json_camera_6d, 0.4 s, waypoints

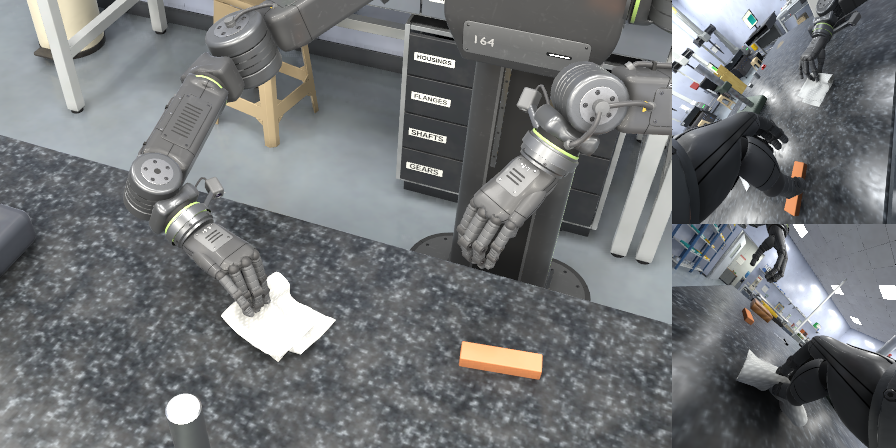R -100 97 1052, 38 85 36, 65 3 -76, 0, tips 11 32 104, 19 42 105, 2 41 106, -11 38 102, -23 69 92. L 185 19 968, 1 72 69, 85 -37 37, 49, tips 13 -8 104, 18 -70 105, 3 -70 105, -10 -70 102, -23 -72 92. Camera 836, 0 -72 -70
{"right": {"position": [-0.100, 0.097, 1.052], "rotation": [0.654, -0.528, 0.542, 0.651, 0.029, -0.758], "gripper": 0.000, "thumb": [0.011, 0.032, 0.104], "index": [0.019, 0.042, 0.105], "middle": [0.002, 0.041, 0.106], "ring": [-0.011, 0.038, 0.102], "little": [-0.023, 0.069, 0.092]}, "left": {"position": [0.185, 0.019, 0.968], "rotation": [-0.526, -0.587, 0.615, 0.850, -0.370, 0.375], "gripper": 0.049, "thumb": [0.013, -0.008, 0.104], "index": [0.018, -0.070, 0.105], "middle": [0.003, -0.070, 0.105], "ring": [-0.010, -0.070, 0.102], "little": [-0.023, -0.072, 0.092]}}

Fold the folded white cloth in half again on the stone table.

{"right": {"position": [-0.106, 0.101, 1.065], "rotation": [0.652, -0.537, 0.535, 0.653, 0.040, -0.756], "gripper": 0.000, "thumb": [0.016, 0.056, 0.093], "index": [0.016, 0.028, 0.098], "middle": [0.004, 0.034, 0.102], "ring": [-0.011, 0.038, 0.102], "little": [-0.023, 0.069, 0.092]}, "left": {"position": [0.185, 0.019, 0.968], "rotation": [-0.531, -0.586, 0.611, 0.847, -0.377, 0.375], "gripper": 0.049, "thumb": [0.013, -0.009, 0.104], "index": [0.018, -0.070, 0.105], "middle": [0.003, -0.070, 0.106], "ring": [-0.011, -0.070, 0.102], "little": [-0.023, -0.072, 0.092]}}
